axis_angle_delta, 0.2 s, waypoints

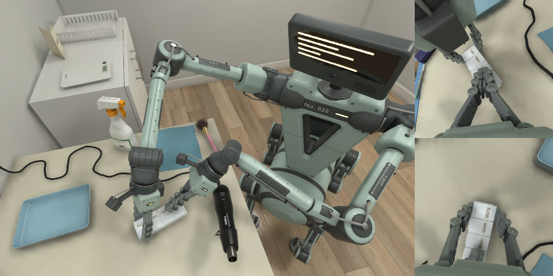R 665 -321 25, 33 -7 -94, -46 -88 -10, 50. L 581 -280 40, 57 -47 -68, -76 -62 -21, 0. Camera 786 -1 680, -56 -37 -74, -52 85 -4

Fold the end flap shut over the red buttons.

right position: 0.0 0.0 0.0; gripper: 7.4
left position: 0.0 0.0 -0.2; rotation: 0.57 0.82 -0.05 0.4; gripper: 0.0
